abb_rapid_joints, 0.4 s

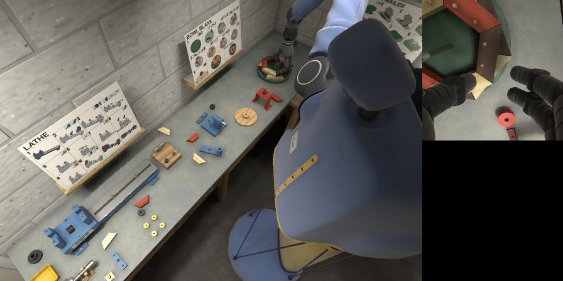R joints 37 121 -106 103 -24 12 -46, 34 -921 977, -1 0 -100, -53 85 0, 41, tips 0 -32 177, 15 32 178, -15 31 178. Torso joints 905. Base. Camera 371 380 2106, 4 -53 -84, -100 -8 0
MoveAbsJ [37.4,120.9,-105.9,102.8,-24.3,11.9,-46.3], vmax, fine, tool0;
g_MoveTo 41.2;
Set_thumb [0.0,-32.4,176.7];
Set_index [15.2,31.7,178.2];
Set_middle [-15.2,30.9,177.5];
Set_torso [905.3];
Set_base [0.0,0.0,0.0];

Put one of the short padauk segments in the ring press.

MoveAbsJ [34.0,122.3,-106.2,106.7,-19.6,10.0,-61.5], vmax, fine, tool0;
g_MoveTo 41.5;
Set_index [15.2,31.6,178.3];
Set_middle [-15.2,31.5,178.0];
Set_base [-0.1,0.0,0.0];
